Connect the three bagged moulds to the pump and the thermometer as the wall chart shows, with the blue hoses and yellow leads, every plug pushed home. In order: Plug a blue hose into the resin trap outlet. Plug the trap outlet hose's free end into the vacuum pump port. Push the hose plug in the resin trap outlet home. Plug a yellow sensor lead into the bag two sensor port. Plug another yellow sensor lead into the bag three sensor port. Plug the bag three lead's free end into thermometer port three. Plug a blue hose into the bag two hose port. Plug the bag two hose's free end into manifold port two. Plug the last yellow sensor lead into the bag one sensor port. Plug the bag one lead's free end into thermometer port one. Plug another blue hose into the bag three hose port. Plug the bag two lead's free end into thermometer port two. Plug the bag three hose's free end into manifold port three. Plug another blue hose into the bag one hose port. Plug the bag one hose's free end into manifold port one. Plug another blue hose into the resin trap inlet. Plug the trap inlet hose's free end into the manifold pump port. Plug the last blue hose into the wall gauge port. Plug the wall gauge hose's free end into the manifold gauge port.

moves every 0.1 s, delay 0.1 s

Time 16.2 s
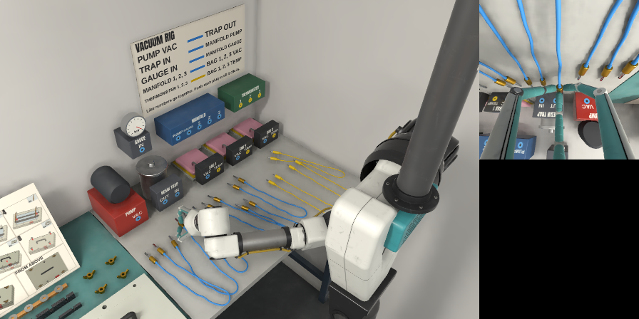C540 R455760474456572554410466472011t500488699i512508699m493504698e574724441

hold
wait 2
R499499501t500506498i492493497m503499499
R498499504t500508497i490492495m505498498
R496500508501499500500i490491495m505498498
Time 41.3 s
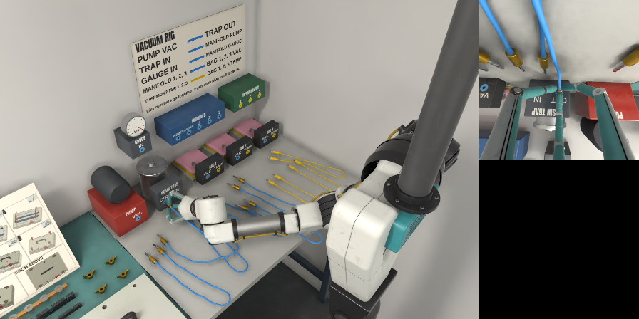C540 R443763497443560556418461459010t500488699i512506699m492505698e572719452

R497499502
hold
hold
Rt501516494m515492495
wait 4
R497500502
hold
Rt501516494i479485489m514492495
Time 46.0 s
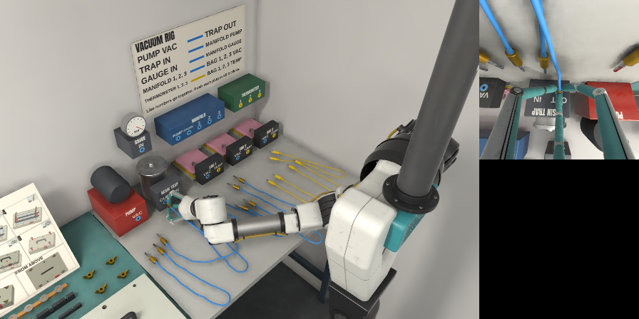C540 R443763497443560556418461459011t500488699i511507699m491505699e572719452

Rt501516494
Rt501517494
Rt501517494
Rt501517494m513493495
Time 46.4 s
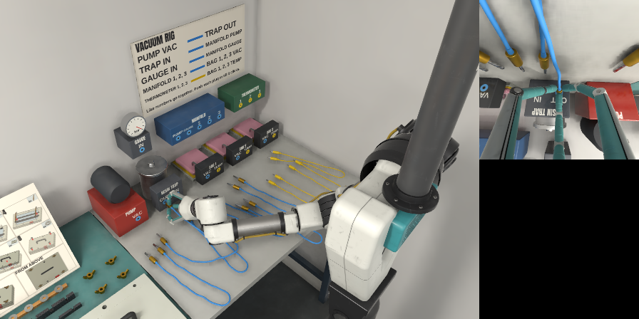C540 R443763497443560556418461459011t500488699i511506699m490505699e573720452

Rt500510496i488495496m515492493
Rt500509497
Rt500510497i487494496m516492493
R499499499t500508498i489495497m512494495
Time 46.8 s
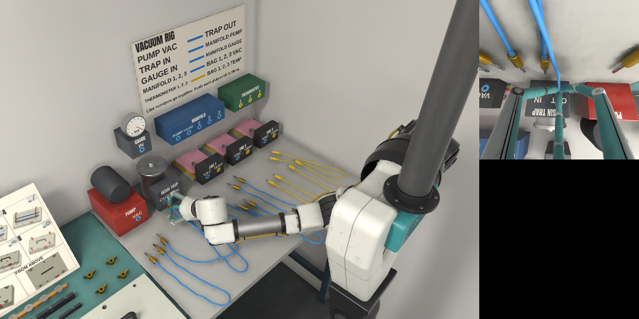C540 R443763496444560556417461459006t500492698i509504697m491505699e573720451

Rt500504500i494498499m507497498
R499499500t500504499i494498498
hold
R499499500i493497498m508496498
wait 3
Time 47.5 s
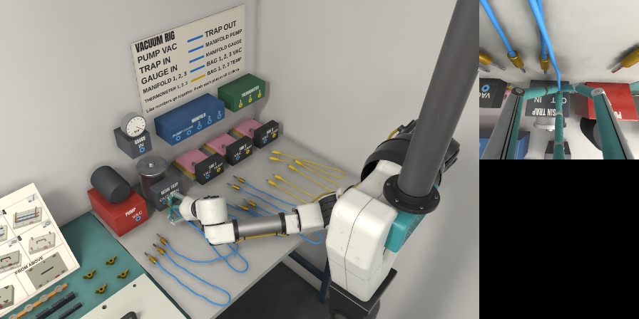C540 R443763496444560556417461459006t500491698i509504699m491505699e573720451

Rt500500499i498499499m503499499
Rt500493501i504503500m496503500
Rt500489502i508506501m491506501
Rt500489501i509506501m491506501
Rt500495500
Ri502501500
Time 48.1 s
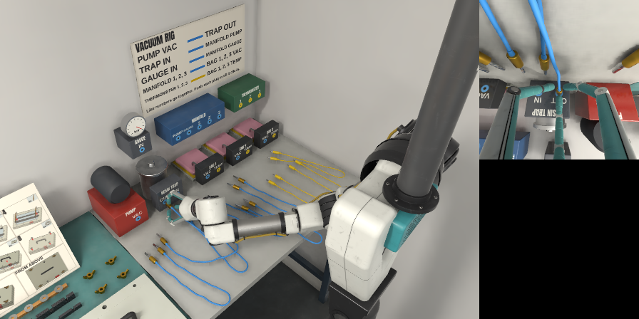C540 R443763496444560556417461459025t500480700i516509699m484510699e573720451

hold
Rm501499500
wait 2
R503492496
R506486493
R510479489
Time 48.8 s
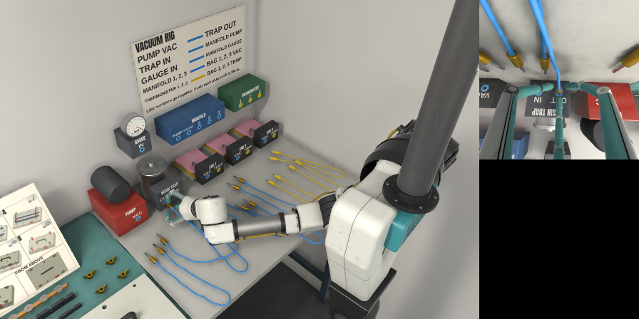C540 R443763496444560556418461459029t500479699i518511700m483510700e573720451

R512477485
R512482481499501500500e509502499
R509489477498501499500
R504495469497501498500
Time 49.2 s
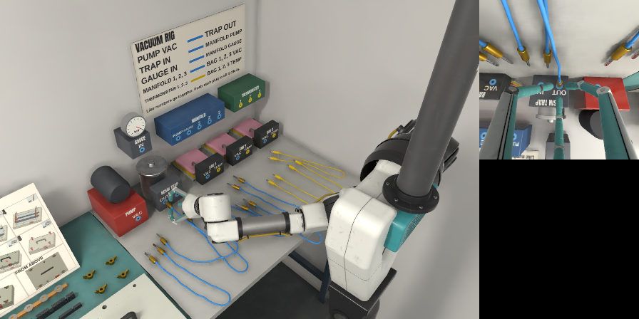C540 R447756492443560556418461459028t500479699i518511700m483510700e576721451

R498498462496501497500
R492499456496502497500
R488500454496502497500
R485501454495502497500
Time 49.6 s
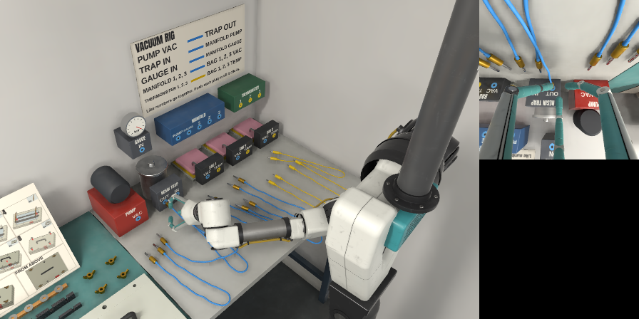C540 R447755481446564554416462462028t500479699i518511700m483510700e574722447

R485501457495502497500
R487501464495502497500
R489503472496501497500
R493507483497501498500
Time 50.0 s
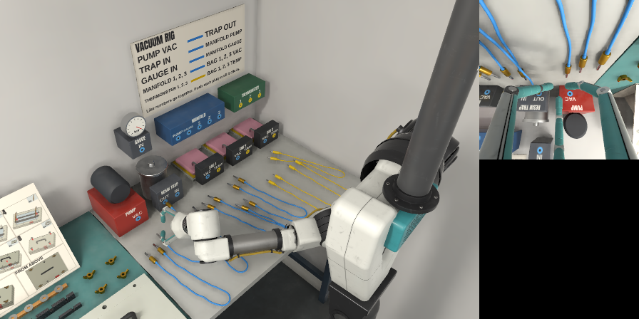C540 R443756467449569552414462466028t500479699i518511700m483510700e567722438

R497512491
R500514497
R501514498499500500500
R501510499
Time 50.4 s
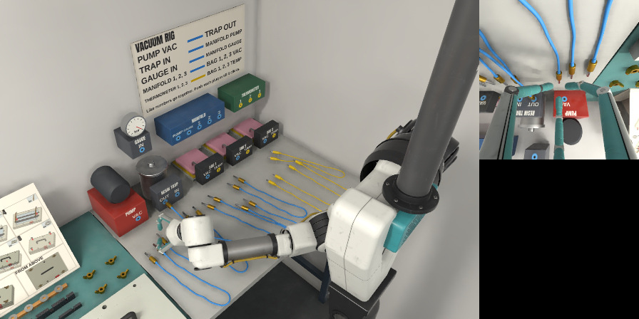C540 R441760463451571550413463467028t500479699i518511700m483510700e564722435

hold
hold
hold
hold
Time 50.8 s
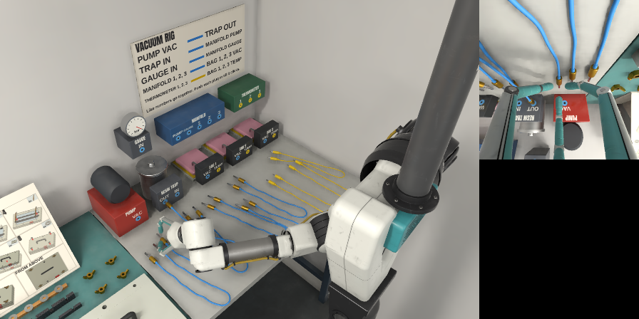C540 R441763463451572550413463468028t500479699i518511700m483510700e565722435

R499500500
R498502501i499499500m501499500
R497504502t500501500m501500500
R497505502500499500500t500501500m501500500
R498505502t500501500
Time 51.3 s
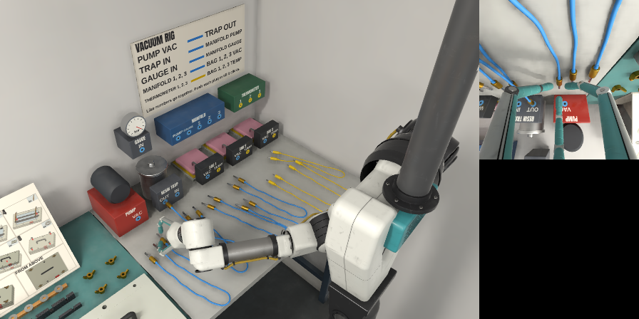C540 R441764464451572550413463468027t500479699i517510699m483509700e565722435

R499505502
R502505503
R504504504
R507503505e506501508
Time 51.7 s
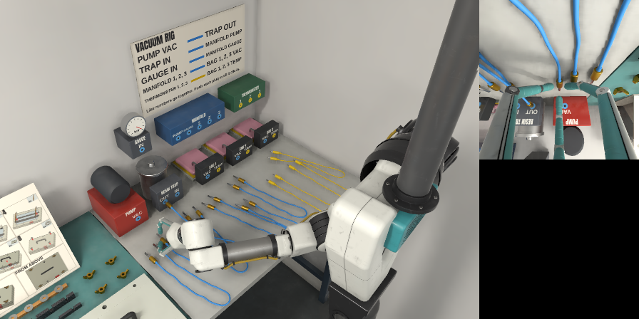C540 R440766465451572549413463467026t500480699i517510699m484510700e565722435

R507502505
R508502505
R507503505
R507503504i500499500
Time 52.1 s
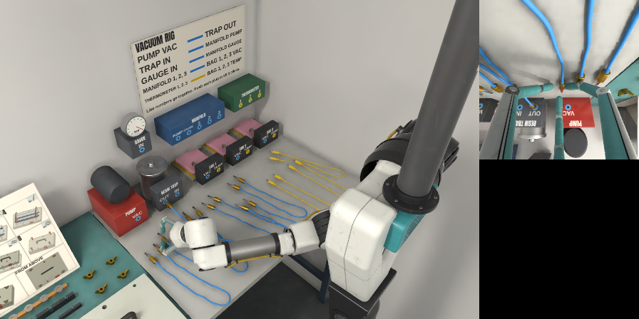C540 R442767467450572549413463467026t500480699i517511699m484510700e567722438

R506503503
R504502502
R503502501
hold
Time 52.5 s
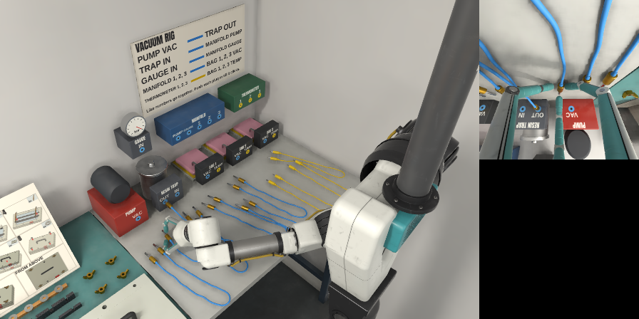C540 R444768468450572549413463467026t500480699i517510699m484510700e569723438

R501500500
hold
hold
hold
